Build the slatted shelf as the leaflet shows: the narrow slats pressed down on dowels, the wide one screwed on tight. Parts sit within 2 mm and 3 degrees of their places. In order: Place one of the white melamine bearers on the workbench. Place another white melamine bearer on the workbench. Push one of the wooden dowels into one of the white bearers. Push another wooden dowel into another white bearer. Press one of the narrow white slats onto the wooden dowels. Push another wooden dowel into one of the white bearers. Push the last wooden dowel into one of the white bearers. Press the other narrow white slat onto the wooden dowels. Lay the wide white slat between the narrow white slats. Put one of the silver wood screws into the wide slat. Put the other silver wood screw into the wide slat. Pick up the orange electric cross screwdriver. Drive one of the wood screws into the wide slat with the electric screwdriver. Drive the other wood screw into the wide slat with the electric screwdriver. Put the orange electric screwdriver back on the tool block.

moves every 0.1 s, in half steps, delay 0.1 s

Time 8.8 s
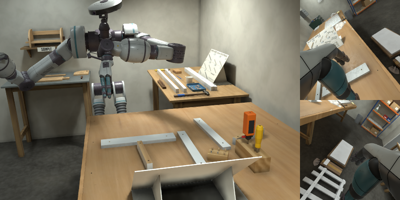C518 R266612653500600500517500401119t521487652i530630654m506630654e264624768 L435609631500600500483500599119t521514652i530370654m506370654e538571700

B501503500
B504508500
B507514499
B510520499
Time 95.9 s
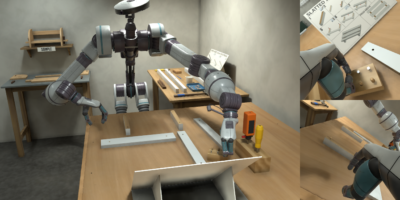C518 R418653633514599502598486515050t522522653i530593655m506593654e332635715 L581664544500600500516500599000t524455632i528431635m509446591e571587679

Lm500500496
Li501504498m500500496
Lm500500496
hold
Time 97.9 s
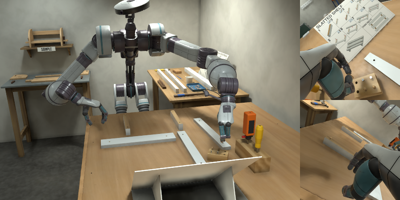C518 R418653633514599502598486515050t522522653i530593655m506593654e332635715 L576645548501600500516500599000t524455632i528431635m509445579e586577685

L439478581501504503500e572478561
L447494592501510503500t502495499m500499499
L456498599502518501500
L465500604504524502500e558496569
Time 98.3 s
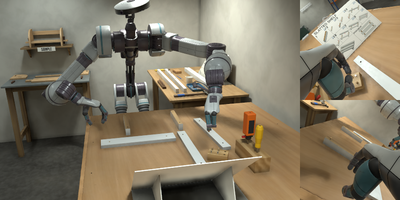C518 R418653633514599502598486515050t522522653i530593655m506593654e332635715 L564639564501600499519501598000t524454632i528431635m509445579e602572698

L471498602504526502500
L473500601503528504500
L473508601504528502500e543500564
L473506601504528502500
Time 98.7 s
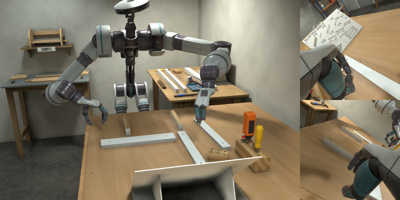C518 R418653633514599502598486515050t522522653i530593655m506593654e332634715 L558639585501600499536501593000t524454633i528431635m509444578e614572713

L473500601502528501500
L472502605504528502500e534498563
L469500601503528504500
L469502601503528504500
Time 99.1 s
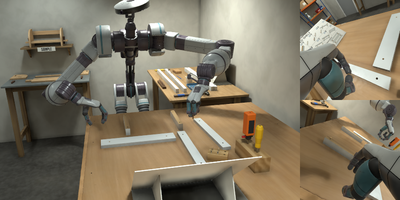C518 R418653633514599502598486515050t522522653i530593655m506593654e332634716 L552639607501600499554500584000t524454633i528431635m509444578e622571727

L471506602502530501500e525496556
L473504601502530501500
L473504601504528502500
L474506604504528502500
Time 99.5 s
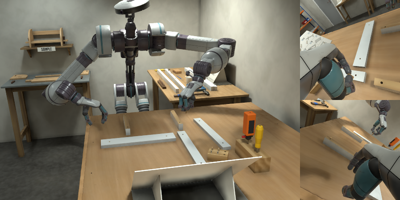C518 R418653633514599502598486515050t522522653i530593655m506593654e332634716 L546640628501600499570501572000t524454633i528431635m509444578e627570739

L473504606502528501500e518494555
L472502608502528501500
L472500608502528501500
L474496604502528501500
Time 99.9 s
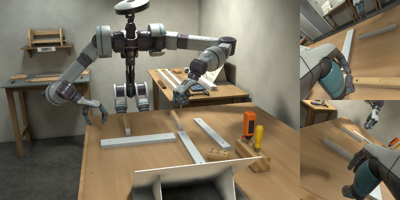C518 R418654633514599502598486515050t522522653i530593655m506593654e332635715 L541641650501600499582500557000t524454633i528431635m509444578e632570751

L476500601504528502500e510488549
L478502601504528502500
L482506599502528501500
L483526584503524499500
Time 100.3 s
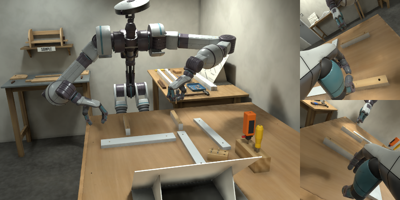C518 R418653633514599502598486515050t522522653i530593655m506593654e332635715 L535640672500600499592500540000t524454633i528431635m509444578e634568763

L487546559502518501500
L493560530
L500560509
L500548500
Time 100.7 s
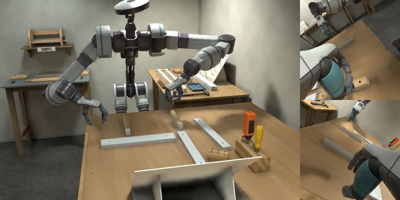C518 R418653633514599502598486515050t522522653i530593655m506593654e332635715 L533648685500600499596500528000t524454633i528431635m509444578e635569769

L500534500
L497518501
hold
L500500500
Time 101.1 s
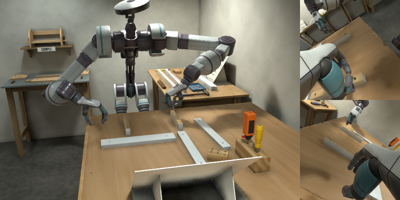C518 R418653633514599502598486515050t522522653i530593655m506593654e332635715 L533656685500600500596500528000t524454633i528431635m509444578e634572767

hold
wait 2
L500504500
L498508499498500499500
L496510500
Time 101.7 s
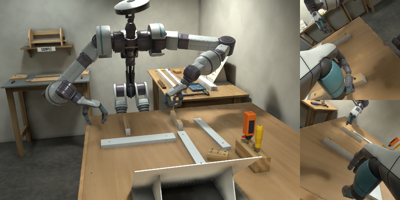C518 R418653633514599502598486515050t522522653i530593655m506593654e332635715 L533656685500600500596500528000t524454633i528431635m509444578e634572767

L496510500497500501500
L496508500497500501500
L497506501497500501500
hold
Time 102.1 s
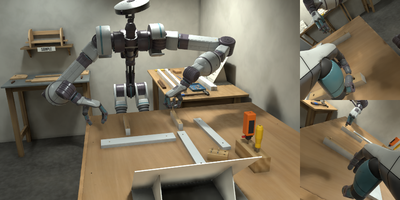C518 R418653633514599502598486515050t522522653i530593655m506593654e332635715 L532658685500600498596501528000t524454633i528431635m509444578e634572767

hold
hold
L503502499
L505502498
hold
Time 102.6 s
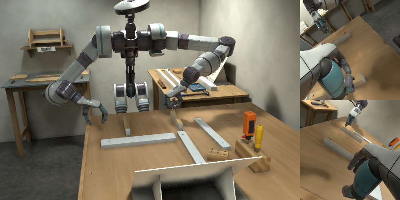C518 R418653633514599502598486515050t522522653i530593655m506593654e332635715 L532658685499600497596501528000t524454633i528431635m509444578e634573767

hold
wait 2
L499502502
hold
L499504502e500494496
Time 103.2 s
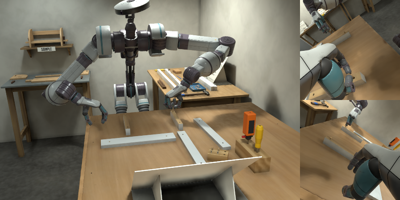C518 R418653633514599502598486515050t522522653i530593655m506593654e332635715 L532659685499600497596501528000t524454633i528431635m509444578e634572767

L500506500
L498508499
L499508502
L499508502
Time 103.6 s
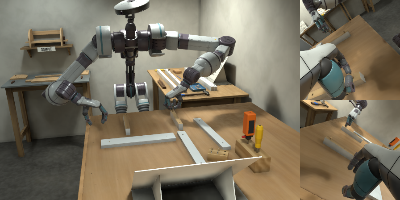C518 R418653633514599502598486515050t522522653i530593655m506593654e332635715 L532660685499600497596501528000t524454633i528431635m509444578e634572767

L501510503
L502512501
L502510501
hold
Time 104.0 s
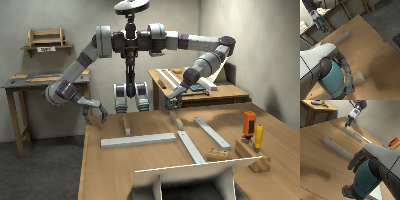C518 R418653633514599502598486515050t522522653i530593655m506593654e332635715 L532661685499600497596501528000t524454632i528431635m509444578e634572766

hold
Lt501498499i500502499
L500504500t500501500i500501500
L500502500i500499500
L500498500
L502492501t500501500i500499500
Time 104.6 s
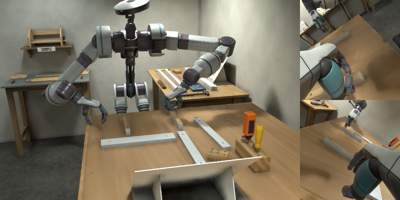C518 R418653633514599502598486515050t522522653i530593655m506593654e332635715 L532661685499600498596501528000t524456633i528430635m509444578e634573766

L501484498i500499500
L499478497t500504500i499496500
L496478498t500503500i499495500m500500502
L497484501m500501507
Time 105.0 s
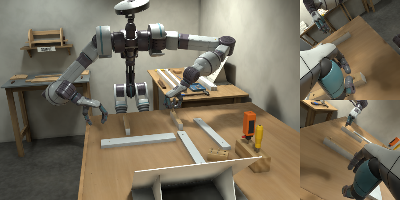C518 R418653633514599502598486515050t522522653i530593655m506593654e332635715 L532658685499600497596501528002t524458633i527427635m509444578e634572767

L499490502m500502509
Li500499501m500502509
L500498500m500500507
Lm500500505
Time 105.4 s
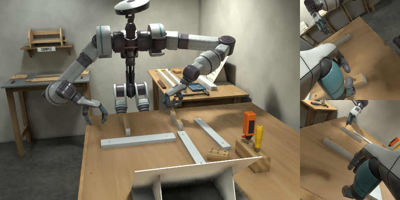C518 R418653633514599502598486515050t522522653i530593655m506593654e332635715 L532656685499600497596501528004t524459633i527424635m509446588e634571767

hold
Lt500498501i500502500m500500502
Lt500495501i500505500
Li500505500
Lt500496500i500505500
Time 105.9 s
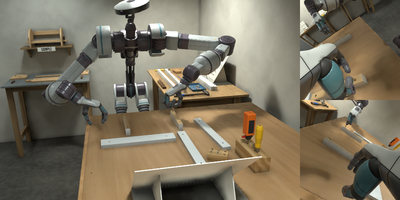C518 R418653633514599502598486515050t522522653i530593655m506593654e332635715 L532656685499600497596501528001t524458633i527426636m509446593e634571767

Lt500496500i501505500
Li501505500
Lt500496500i500504500
Lt500499500i500501500
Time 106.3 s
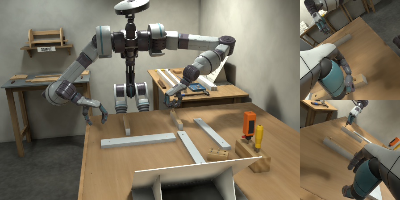C518 R418653633514599502598486515050t522522653i530593655m506593654e332635715 L532656685499600497596501528000t524453634i528433636m509446593e634571767

L500502500t501494497i501506497m500500499
L500506500t502486492i503514492m500500496
L502510501t504479487i505520486
L502514501t504477485i505521485m500500496
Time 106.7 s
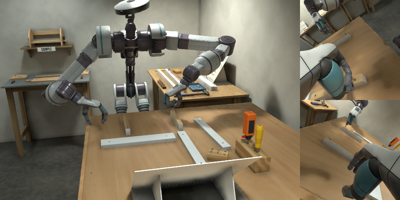C518 R418653633514599502598486515050t522522653i530593655m506593654e332635715 L532657685499600497596501528000t524450633i528436635m509446590e634571767

L500514500t504479487i504519487m500500496
L500516500t504477486i504520486m500500496
L500522500m500500496
L500524500i504520486m500500496
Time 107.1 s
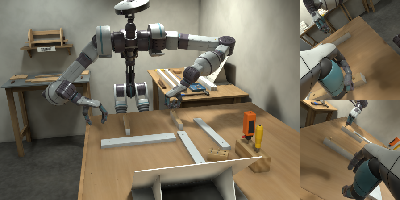C518 R418653633514599502598486515050t522522653i530593655m506593654e332635715 L532658685499600497596501528000t524450632i529437634m509446585e634572767

L502526501m500500496
L502528501m500500496
L500530500m500499497
L500534500
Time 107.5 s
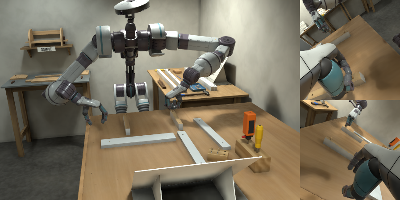C518 R418653633514599502598486515050t522522653i530593655m506593654e332635715 L532660685499600497596502528000t524450632i529437634m509446580e634572767

L500538500m500499499
L500540500
L500542500
L502544501
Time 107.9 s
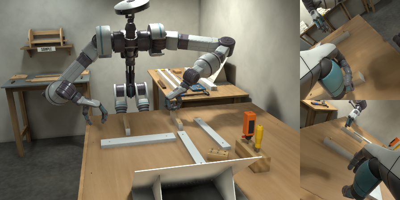C518 R418653633514599502598486515050t522522653i530593655m506593654e332635715 L532662685499600497596502528000t524450631i529437633m509444579e634573766

L502546501i504519488
hold
hold
L502536501
L503526499t500505503i499498504m500501514
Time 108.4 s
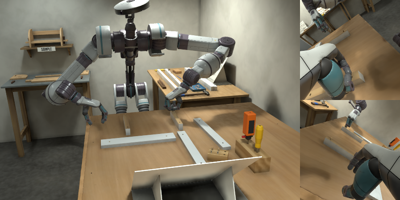C518 R418653634514599502598486515050t522522653i530593655m506593654e332635715 L532662685499600497596502528000t524451630i529437632m509444579e634574766

L503518499t500501503
L503508499
L503498499
L503490499t501498502
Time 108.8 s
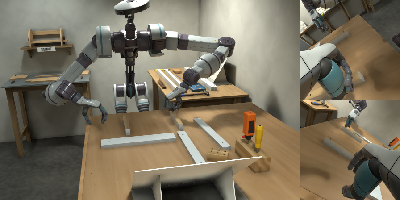C518 R418653633514599502598486515050t522522653i530593655m506593654e332635715 L532661685499600498596501528000t524452632i528436634m509446593e634574766

L501476498t501499500
L499460497t502490494i502510494m500500498e501480503
L503452481500502500500t503482489i504518488m500501496
L510458460500504500500t504477486i505522484
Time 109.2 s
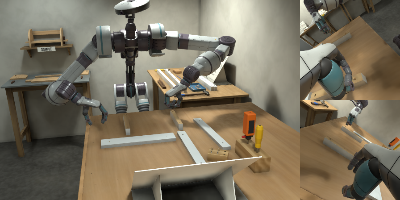C518 R418653633514599502598486515050t522522653i530593655m506593654e332635715 L532655685499600497596501528000t524451633i528436635m509445592e634572767

L516478436503506499500i505520485m500500496
L519492417503506499500t504479488i504519487m500500496
L520498407503508499500t504481489i504518488m500500496
L519496404503508499500i504517488m500500496
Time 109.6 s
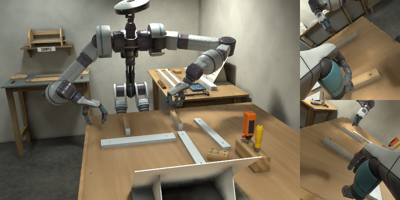C518 R418653633514599502598486515050t522522653i530593655m506593654e332635715 L536651668500600499597501523000t523449632i528437635m509446586e632572756

L516492409501506498500t504482490i503516489m500500496e481506429
L514492417500506500500i504517488m500500496
L515494429500506500500m500499497
L518500441501504498500i503517489
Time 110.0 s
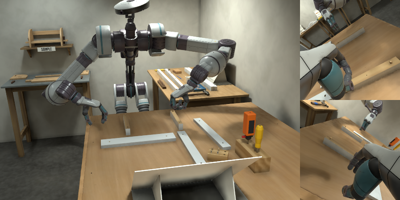C518 R418653633514599502598486515050t522522653i530593655m506593654e332634715 L539649652499600500598501518000t523449632i528437635m509446581e629574745

L515498454499504497500
L510496464i503516489
L506496480t504484491i503515490
L501500494500500500500
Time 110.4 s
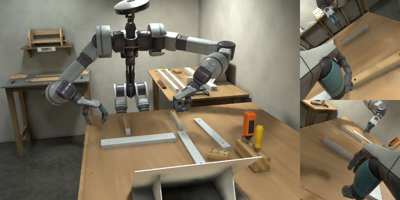C518 R418653633514599502598486515050t522522653i530593655m506593654e332634715 L541649643500600500599500516000t523449632i529437635m509445580e626575737

Lm500500501
Lt504483491
hold
hold
Lt504484491
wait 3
Lt503487493i502512493
Lt503493502i500503504m499501507
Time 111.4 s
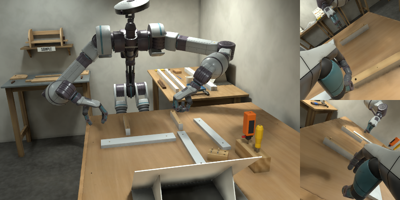C518 R418653633514599502598486515050t522522653i530593655m506593654e332634715 L541649643500600500599500516000t523449632i528437635m509445581e626575737

Lt501513517i497478519m498497536
Lt497542522i499452521m497470563
Lt496560514i499441511m498429562
Lt496549503i503459500m499430536
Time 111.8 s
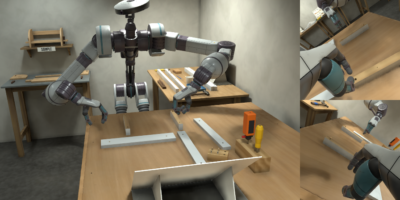C518 R418653633514599502598486515050t522522653i530593655m506593654e332635715 L541649643500600500599500516037t522474653i526401658m507432634e626575737

Lt501526497i503480496
Lt502510497i503493498m500483499
hold
hold
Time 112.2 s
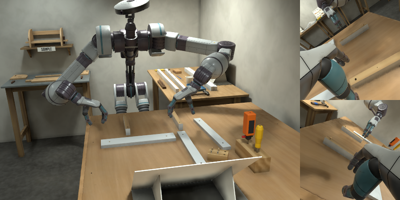C518 R418653633514599502598486515050t522522653i530593655m506593654e332635715 L541649643500600500599500516119t521511653i529371654m506373655e626575737

hold
Lt500501500
hold
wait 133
L500508500t500494501i500501500m500501500e499496497
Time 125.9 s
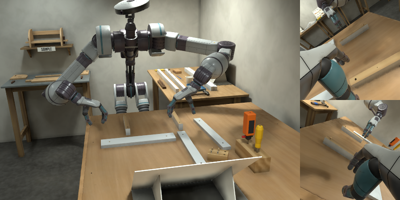C518 R418653633514599502598486515050t522522653i530593655m506593654e332635715 L541649643500600500599500516119t521514652i530371654m506370654e626575737

L500518500t500490502i500505501m500505501
L500526500t500488501i500507500m500508500
L500532500t500489500i500506499m500510500
L498534499t500489500i500505499m500511500
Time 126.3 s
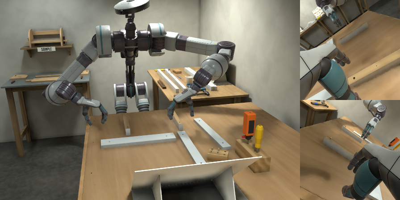C518 R418653633514599502598486515050t522522653i530593655m506593654e332634715 L541653643500600500599500516104t522503653i530380656m506376655e626576736

L499536497t500489500i500506499m500511500
L499534497t500489500i500508500m500511500
L500532500t500489500i500510500m500511500
L501530503t500496500i500510500m500511500e497504496
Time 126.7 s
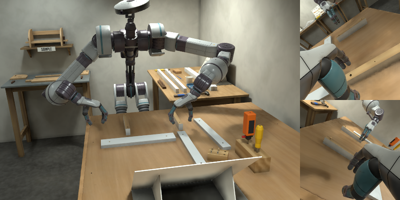C518 R418653633514599502598486515050t522522653i530593655m506593654e332634715 L541660642500600500599500516079t522489653i530389655m506390654e625579735

L502526501t500497500i500511500m500505500
L500520500t500497500i500504500m500505500
L499516502i500504500m500504500
L502510501t500499500m500501500
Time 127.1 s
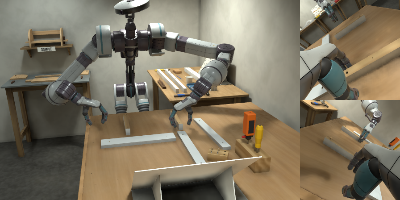C518 R418653633514599502598486515050t522522653i530593655m506593654e332634715 L541665643500600500599500516065t522484653i530399655m506399655e624580735

L504506502t500489499i500510499m500504499
L505502503t500499500i500501500m500501500
L506500501t500492500i500505500m500504500
Lt500504500i500496500m500500501
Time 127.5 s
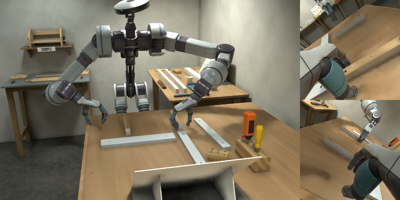C518 R418653633514599502598486515050t522522653i530593655m506593654e332634715 L542666643500600500599500516055t522479653i529404655m506402654e624581735

Lm500499500
hold
hold
L494482499t500502500i500499500m500499500
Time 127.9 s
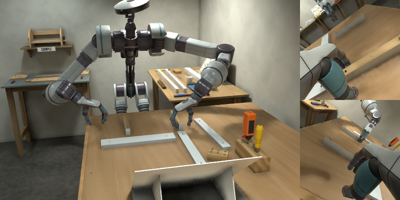C518 R418653633514599502598486515050t522522653i530593655m506593654e332634715 L542666643500600500599500516059t522482653i530402654m506402654e624581735

L492462498t500504500i500497500m500497500
L498442499
L512438499
L545450492500498500500e511474517
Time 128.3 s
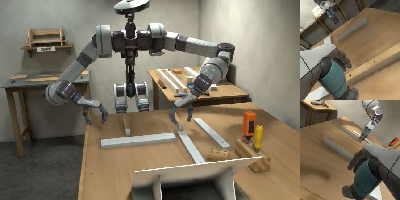C518 R418653633514599502598486515050t522522653i530593655m506593654e332634715 L542657643500600500599500516065t521485653i530399654m506399654e625579736

L578474485500496500500
L601488481500494500500
L605496481502494501500
L602498479502494501500e508492515
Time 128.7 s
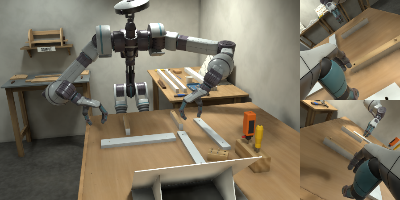C518 R418653633514599502598486515050t522522653i530593655m506593654e332634715 L561652639500600500598501519066t521485653i530399654m506399654e628575742

L587506481501494498500
L561524487
L539542496
L517550498
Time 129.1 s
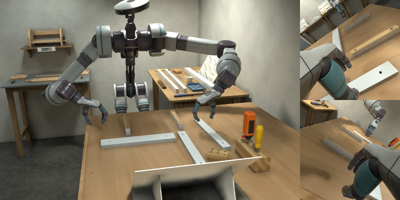C518 R418653633514599502598486515050t522522653i530593655m506593654e332635715 L574655637500600500598500522066t521485653i530399654m506399654e628575743

L505540496
L497522496
hold
hold
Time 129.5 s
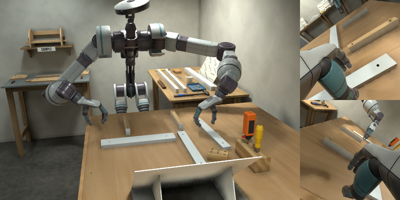C518 R418653633514599502598486515050t522522653i530593655m506593654e332635715 L575662636500600500598500522066t521485653i530399654m506399654e627578742

hold
L501510503
L501520503
L501526503
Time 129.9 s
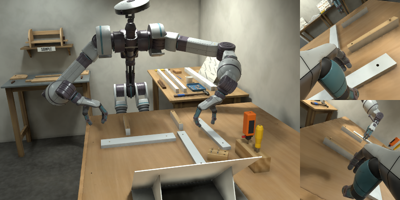C518 R418653633514599502598486515050t522522653i530593655m506593654e332635715 L575663636500600500598500522066t521485653i530399654m506399654e627578742

L499522502e496502498
L499518502
L500510500
L499510502
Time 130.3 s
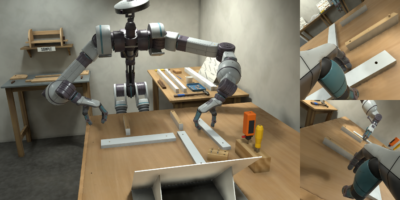C518 R418653633514599502598486515050t522522653i530593655m506593654e332634715 L575667636500600500598500522066t521485653i530399654m506399654e627579741

hold
hold
hold
L500502500t500495500i500504500m500503500
L500504500t500494500i500505500m500505500
